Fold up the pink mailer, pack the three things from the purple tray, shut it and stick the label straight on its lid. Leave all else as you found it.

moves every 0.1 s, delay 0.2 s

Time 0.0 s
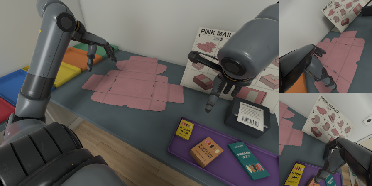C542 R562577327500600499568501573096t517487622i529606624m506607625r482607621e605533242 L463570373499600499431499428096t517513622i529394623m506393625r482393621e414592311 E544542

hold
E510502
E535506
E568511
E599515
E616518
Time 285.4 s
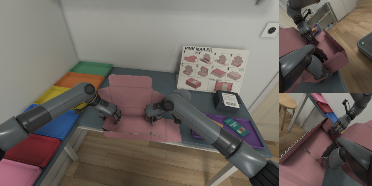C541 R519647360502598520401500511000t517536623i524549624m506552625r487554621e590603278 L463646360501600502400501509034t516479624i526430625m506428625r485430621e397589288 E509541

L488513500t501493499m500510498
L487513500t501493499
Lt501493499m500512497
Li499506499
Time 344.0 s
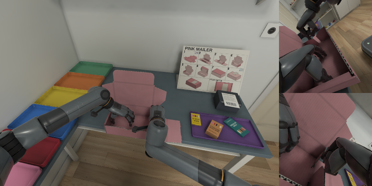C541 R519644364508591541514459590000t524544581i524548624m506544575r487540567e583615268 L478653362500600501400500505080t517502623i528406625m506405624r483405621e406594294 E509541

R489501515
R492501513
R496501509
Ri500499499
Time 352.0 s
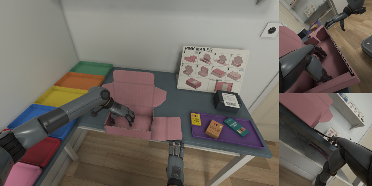C541 R541672323516578560518438576096t517464607i532629607m506631608r480630604e604615234 L478653363500600501400500505080t517503623i528406625m506405624r483405621e406594294 E509541

R504482504485497503500
R503482502485496503500i500502498
R502483501486496502500e514484507
R502483501487496502500
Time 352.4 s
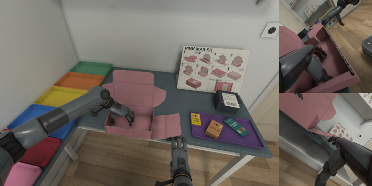C541 R543665323508590542515457589096t517464607i532629607m506631607r480630604e611609234 L478653363500600501400500505080t518503623i528406625m506405624r483405621e406594294 E509541

R501484501487496502500i500502498
R501484501487495501500
R502485502488495501500
R502487502489495501500
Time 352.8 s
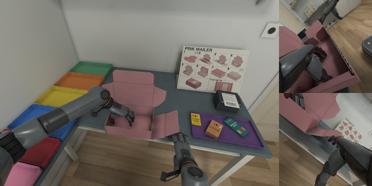C541 R544657321503597523510476597096t517464607i532630606m506631607r480630604e616602238 L478653363500600501400500505080t518503623i528406625m506405624r483405621e406594294 E509541

R502487502489495500500
R501489503490495500500
R500490503491495500500
R500494502i500501500
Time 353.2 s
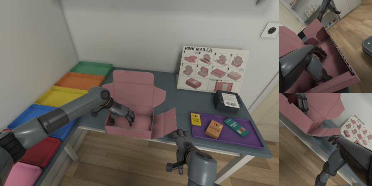C541 R545651320501600507502493600096t517464607i532630606m506631607r480630604e619596242 L478653363500600501400500504080t518503623i528406625m506405624r483405621e406594294 E509541

R500498502498500500500
hold
hold
R499495504498496500500i500499500
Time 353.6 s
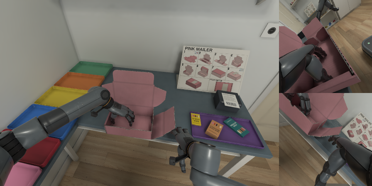C541 R545649320501600501499499600096t517464607i532631606m506631607r480630604e620594244 L478653363500600501400500505080t518503623i528406625m506405624r483405621e406594294 E509541

R499489505496492499500
R499485506495490499500
R499484507494490499500
R498485508494490499500e505482515
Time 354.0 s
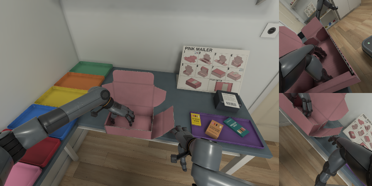C541 R545646321502600497491503600096t517464607i532630606m506631607r480630604e622590247 L478653363500600501400500505081t518503623i528406625m506405624r483405621e406594294 E509541

R497486509494489499500
R497487510495488500500
R498488511497487500500
R498490512498486499500i500501500
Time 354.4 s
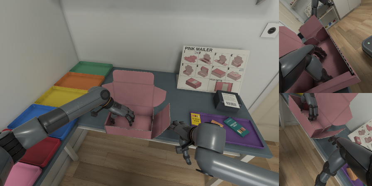C541 R544639323504599489475512596096t517464607i532630606m506631607r480630604e623583253 L478653363500600501400500505081t518503623i528406625m506405624r483405621e406594294 E509541

R498490513498486499500
R498491513498486500500
R498493514499485500500
R499495514500485500500
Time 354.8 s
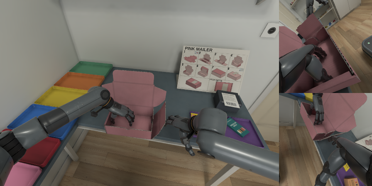C541 R543634327508599487455515588096t517464607i532630606m506631607r480630604e623578258 L478653363500600501400500505081t518503623i528406625m506405624r483405621e406594294 E509541

R499496514500485501500
R500497514501485502500
R500498515502485502500
R500500516502485502500
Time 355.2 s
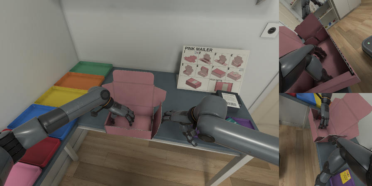C541 R543631333510599489436515575096t517464607i532630607m506631607r480630604e622575262 L478653363500600501400500505081t518503623i528406625m506405624r483405621e406594294 E509541

R499500517502486503500
R499501516502486503500
R499501516502486503500
R498502516503487505500
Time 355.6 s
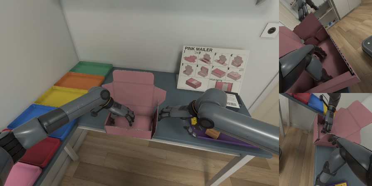C541 R544631339508599494420510559096t517464607i532630607m506631607r480630604e621575265 L478653363500600501400500505081t518503623i528406625m506405624r483405621e406594294 E509541

R497504515503489506500i500501499
R496505514503489507500
R496504515503490507500
R496505514502491506500i500501498
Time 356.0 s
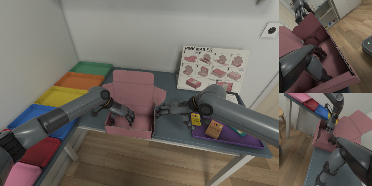C541 R542632345501600499409501542096t517464607i532629607m506631607r480630604e618577269 L478653363500600501400500505081t518503623i528406625m506405624r483405621e406594294 E509541

R496505513502491505500
R495504513502491505500
R495503512502492505500i500502499
R497502507501496503500
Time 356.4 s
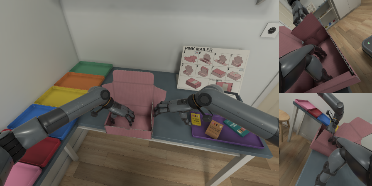C541 R540633351492600503404491528096t517464607i532629606m506631607r480630604e614580272 L478653363500600501400500505081t518503623i528406625m506405624r483405621e406594294 E509541

R499502504500499501500
hold
hold
R492492505500498502500t500503502i500498503m500497503r500498502e498496505
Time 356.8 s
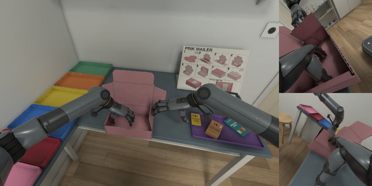C541 R539634353487599504403487522096t517464607i532630606m506631607r480630604e613582273 L478653363500600501400500505081t518503623i528406625m506405624r483405621e406594294 E509541

R484485508501496505500t500506506i499492507m500492507r501492507
R483489508501497507500t500512509i499489509m500488510r501489510
R487498505501498507500t500512508i499488509m500488509r501488509
R488501505501498507500t500512507i499490508m500488509r501488508
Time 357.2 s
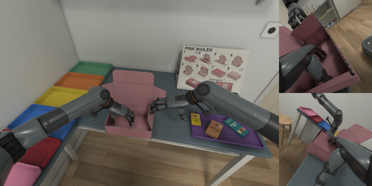C541 R535629355482598504403482519096t517468610i531624611m506626612r480626608e611581276 L478653363500600501400500505081t518503623i528406625m506405624r483405621e406594294 E509541

R487502505501498506500i499490507m500488507r501487508
R486502504501499506500i499488506m500488505r501488506
R486502504500500507500t500503501i498485505m500488503r501488503
R486503504501500507500t500503501i499487502m500490501r501488501
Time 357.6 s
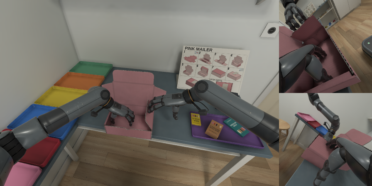C541 R529629356472596505405471515096t517481619i530611621m506610623r482611619e608585277 L478653363500600501400500505081t518503623i528406625m506405624r483405621e406594294 E509541

R486505505501500506500t500505503m500489501r501488500
R488507505501500506500t500508503i499491500m500488500r501488500
R490508505501500506500t499512503i499489500m500488500r501488500
R491509504500500505500t500512502i499488500m500488500r501488500
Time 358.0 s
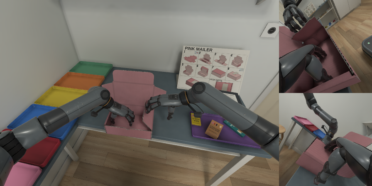C541 R523630357462592507409461515094t517485621i528595625m506596625r483595621e605590277 L478653363500600501400500505081t518503623i528406625m506405624r483405621e406594294 E509541

R493511504500500504500t500513501i499488500m500490500r501490500
R493512504i500495500m500495500r500495500
R493513503t500507499i500496500m500496500r500497500
R495512503500500497500t500510500
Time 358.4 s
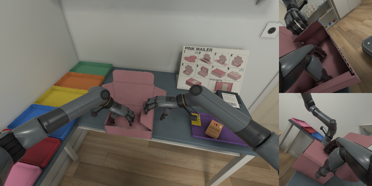C541 R519633358455589507412454514064t517501624i527582625m506582625r484581621e602594277 L478653363500600501400500505081t517503623i528406625m506405624r483405621e406594294 E509541

R496511503499500494500t500511500e499494506
R496510503498500492500t500507500i500495500m500496500
R496510503498500491500t500515499i499489499m500493499
R497510502498500491500t501522496i499486498m500491498
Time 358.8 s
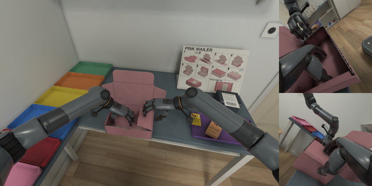C541 R517637358460591507410459514052t517511624i527579625m506581625r484580621e601592280 L478653363500600501400500505081t517503623i528406625m506405624r483405621e406594294 E509541

R498509502498500491500t499500500i500504500m500500499
R498506502499500494500t500493501i501508501m500504501
Rt500489501i501510501
Rt500494500
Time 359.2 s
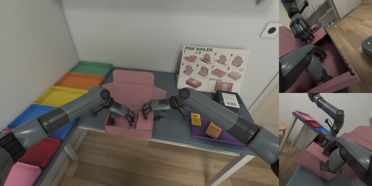C541 R517640359471596505405471515037t517521623i526573624m506575624r484580621e599590283 L478653363500600501400500505081t517503623i528406625m506405624r483405621e406594294 E509541

Rt500499500i500500499m500502501
R500502502500500499500i500499500m500502500
R497505502499500496500i500498500
R495508503498500493500
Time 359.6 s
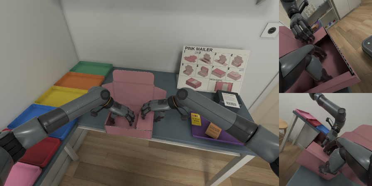C541 R516640358472596505405472515049t517513624i527580625m506579625r484580621e600590283 L478653363500600501400500505081t517503623i528406625m506405624r483405621e406594294 E509541

R495511503498500491500
R497512503498500490500
R498512502498500490500
R497510502499500492500m500499501
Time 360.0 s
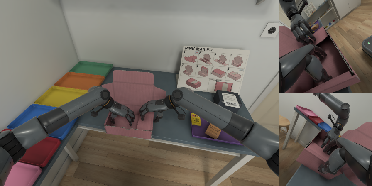C541 R515643359483598503403482515049t517514624i526579625m506580624r484580621e597587286 L478653363500600501400500505081t517503623i528406625m506405624r483405621e406594294 E509541

R498506502499500495500
hold
Rm500498500
hold
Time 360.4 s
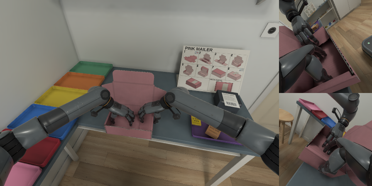C541 R515646359492600502402492516049t517514624i526579625m506581625r484580621e595586288 L478653363500600501400500505081t517503623i528406625m506405624r483405621e406594294 E509541

R501504502t500503500i500497500m500499500r500497500
R505510501499500498500t500505500i500495500r500495500
R510515501499500496500t500505500e501498500
R510515501499500495500t500505500i500500499r500495500
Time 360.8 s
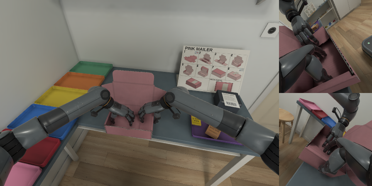C541 R515647359492600502402492515047t517515624i526578625m506580625r485578621e595587288 L478653363500600501400500505081t517503623i528406625m506405624r483405621e406594294 E509541

R507511500499500495500t500504500i500501500r500501500
R503508500499500496500t500504500r500501500
R501506501499500497500t500504500
Rt500505500
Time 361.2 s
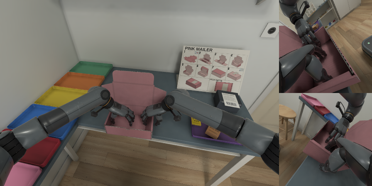C541 R519652358499600500401499515041t517521624i526577625m506580625r485576621e595586288 L478653363500600501400500505081t517503623i528406625m506405624r483405621e406594294 E509541

Rt500505500
Rt500505500
Rt500504500
Rt500504500
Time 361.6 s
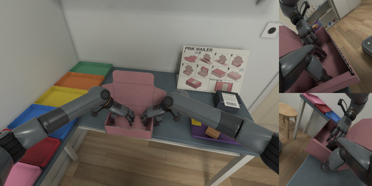C541 R519652358501600500401501515036t517526624i526578625m506580625r485577621e594586289 L478653363500600501400500505081t517503623i528406625m506405624r483405621e406594294 E509541

Rt500504500
Rt500504500
Rt500504500
Rt499504500
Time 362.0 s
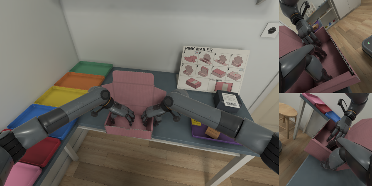C541 R519652358501600500401501515031t517531624i526578625m506580625r485577621e594586289 L478653363500600501400500505081t517503623i528406625m506405624r483405621e406594294 E509541

Rt499504500
Rt500502499i500498500m500498500
Rt501509496i499493499m500496499r500498500
Rt502516493i499489498m500494498r500497499
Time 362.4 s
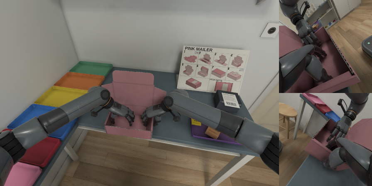C541 R519652358501600500401501515028t517534624i526578625m506579625r485577621e594586289 L478653363500600501400500505081t517503623i528406625m506405624r483405621e406594294 E509541

Rt502519493i499488498m500494499r500496499
Rm500495499
Rr500497500
hold
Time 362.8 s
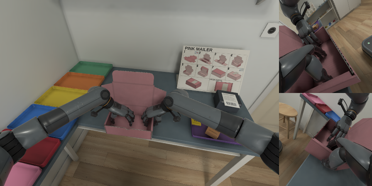C541 R519653358501600500401501515022t517537623i526574624m506576624r485575620e594586288 L478653363500600501400500505081t517503623i528406625m506405624r483405621e406594294 E509541

hold
Rt503517493m500497499r500497500
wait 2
Rt504524489i499487497m500495498r500495499
Rt504526489i499486497m500494499
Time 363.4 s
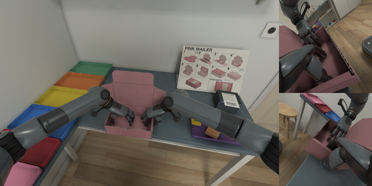C541 R519653358501600500401501515022t517537623i526574624m506575624r485574621e594586288 L478653363500600501400500505081t517503623i528406625m506405624r483405621e406594294 E509541

R498500502t504527488i499485496
Ri499486497m500494499
Rr500496499
Rm500497499
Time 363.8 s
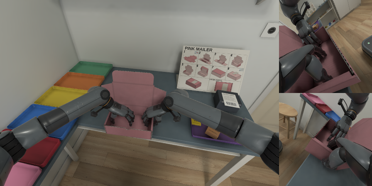C541 R520653358501600500401501515016t517539622i526571624m506572624r485572620e594586288 L477653363500600501400500505081t517503623i528406625m506405624r483405621e406594294 E509541

R496499502r500497500
hold
Rr500497500
hold
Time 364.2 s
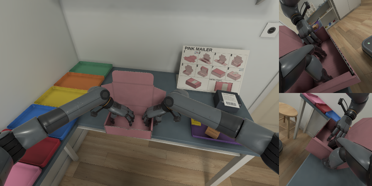C541 R520653358501600500401501516013t517540622i526569624m506570623r485570620e594586288 L477653363500600501400500505081t518503623i528406625m506405624r483405621e406594294 E509541

Rr500498500
Rr500499500
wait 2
R497499502
R498499502i500491498
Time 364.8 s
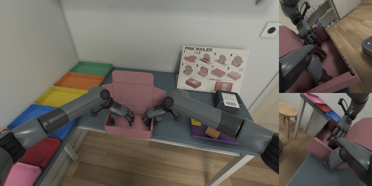C541 R520653358501600500401501516013t517540622i525568624m506570623r485569621e594586288 L477653363500600501400500505081t517503623i528406625m506405624r483405621e406594294 E509541

R499499502t505524489i499489497m500496499r500496499
R499498502
Ri499488497
R497498501t504522490m500497500
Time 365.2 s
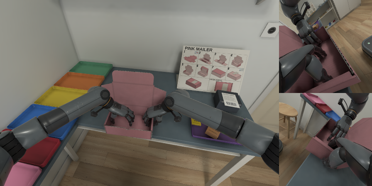C541 R521653358501600500401501515010t517542621i525568624m506570623r485569620e595586288 L478653363500600501400500505081t517503623i528406625m506405624r483405621e406594294 E509541

Ri499490497
Rm500497499r500498500
Rt504521490i499489497m500496499
hold
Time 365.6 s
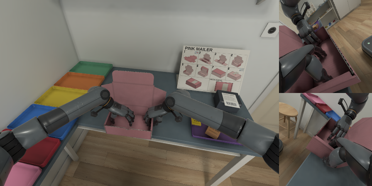C541 R521653358501600500401501516005t518545621i525565623m506567623r486567620e595586288 L478653362500600501400500505081t517503623i528406625m506405624r483405621e406594294 E509541

Rr500497499
Rt504522490m500496499
R496499502i499489497
hold
R496499502500500500500t504523489
R497500502500500499500m500495498
R497502502500500497500
R497503501499500496500t503522489
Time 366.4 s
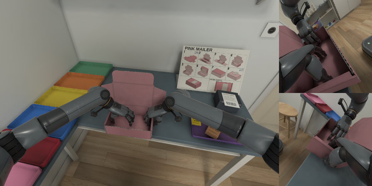C541 R521653358502600500401502516004t518545622i525565624m506566623r486567620e595586288 L478653363500600501400500505081t517503623i528406625m506405624r483405621e406594294 E509541

R498505501499500496500
R498506501499500496500
R498508501499500496500
R499509501499500496500
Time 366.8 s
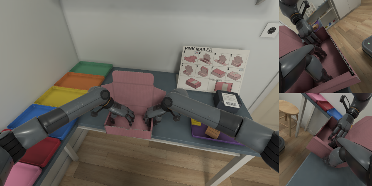C541 R521653358508600499402508516004t517545622i525565624m506566623r486566620e594585290 L478653363500600501400500505081t517503623i528406625m506405624r483405621e406594294 E509541

R499510501499500496500
R499511501
R500510501498500498500
Rt504525487i499488496m500497499r500498500
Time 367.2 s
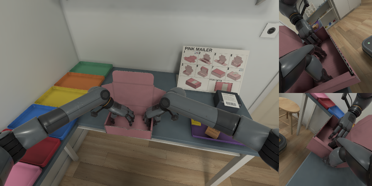C541 R521653358512599499402512516004t517545622i525565624m506566622r486566620e593584291 L478653363500600501400500504081t517503623i528406625m506405624r483405621e406594294 E509541

hold
L498512499
R500509501 L498507499
R500507501 L499502500
R500505501 L500499502501501501500
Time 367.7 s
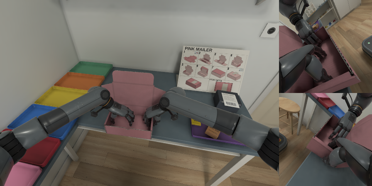C541 R521653358512599499402512515004t517545622i525565623m506566622r486566620e593584291 L477653363500600501400500504080t517502623i528405625m506405624r483405621e406594294 E509541

R500503501 L501497504503501501500
L502496506505501500500t500501500e498495501
L503496508507501500500
L504497509507500500500
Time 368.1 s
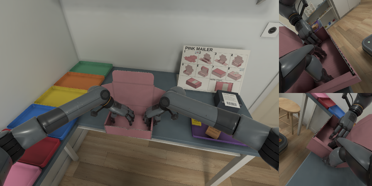C541 R521653357512599498402513515004t517545622i525565623m506566623r486566620e593583290 L478652363499600505400499506079t517501624i528405625m506405625r483405621e405593293 E509541

L504499510506500500500
L504500511505500500500
L504500510505500500500
R504504502 L507500507
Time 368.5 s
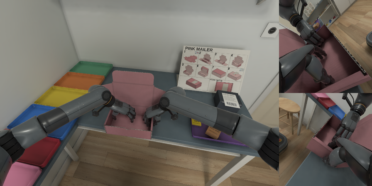C541 R521653357513599498402513515004t517545622i525565623m506566623r486566620e593584290 L480651368499599514400498506080t517502624i528405625m506405625r483405621e406593294 E509541

R509504503 L509501504
R513504504 L511502504
R515504504 L514501504
R517504504 L514501504
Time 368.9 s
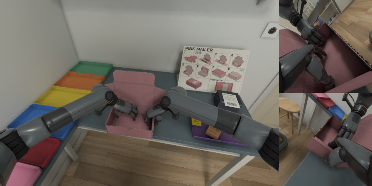C541 R524653358512599498402512515004t517546622i525566624m506567623r486567620e594583290 L484651370499599517400498506080t517502624i528405625m506405625r483405621e409594296 E509541

R518504504 L514501504
R518504504 L515500505
R519504504 L516500504
R519504504 L516500504
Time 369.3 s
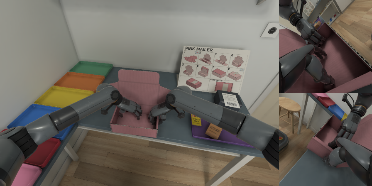C541 R530653360512599498402512515004t517546622i525566624m506567623r486567620e596583289 L490651372499599517400498506080t517502624i528405625m506405625r483405621e414595298 E509541

R519503504 L516501505
R519504505 L516501506
R518504505 L516500505
R517504504t504523488i499486496m500495499r500496499 L516500504
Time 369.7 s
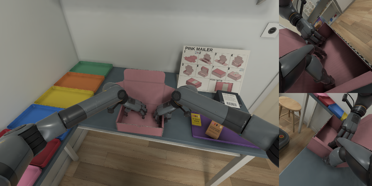C541 R537653362512599498402512515004t517546622i525566624m506567623r486567620e597583288 L497651374499599517400498506080t517502624i528405625m506405625r483405621e419595301 E509541

R516503503e504496499 L515501504
R516503503 L514501504
R515503503 L512500505
R514503503 L512499505
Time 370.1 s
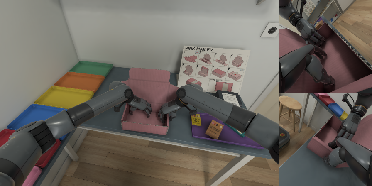C541 R543652364512599498402512515004t517546622i525566624m506567623r486567620e599581287 L503651376499599517400498506080t517502624i528405625m506405625r483405621e424595304 E509541

R513503502 L510500504
R509503501
hold
L500500500
